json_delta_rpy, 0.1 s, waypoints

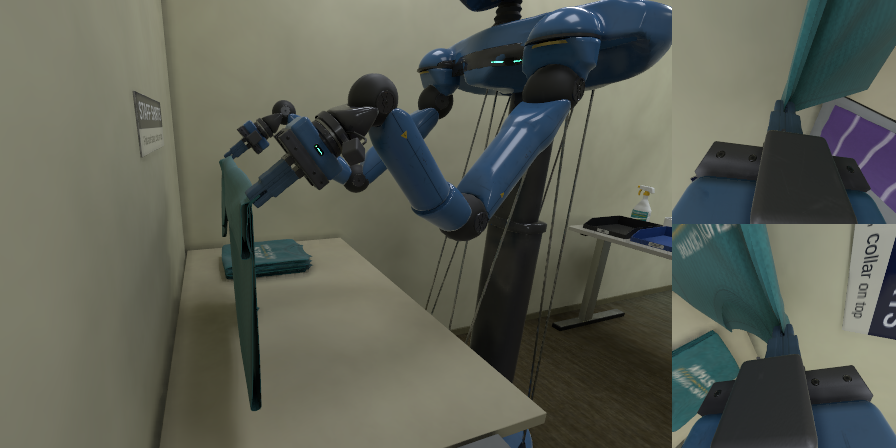R 745 -322 473, 78 0 -62, 62 0 78, 4. L 743 320 473, 79 -1 -62, -62 0 -79, 3. Base. Camera 806 822 571, -33 -90 -27, -94 34 3

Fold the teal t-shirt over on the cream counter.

{"right": {"position": {"x": 0.3, "y": 0.0, "z": 38.0}, "grip": 0.00}, "left": {"position": {"x": -1.0, "y": 0.4, "z": 38.3}, "rotation": {"roll": 0.1, "pitch": 0.0, "yaw": 0.1}, "grip": 0.00}, "base": {"forward": 0.5, "left": -0.1, "turn_left": 0.0}}
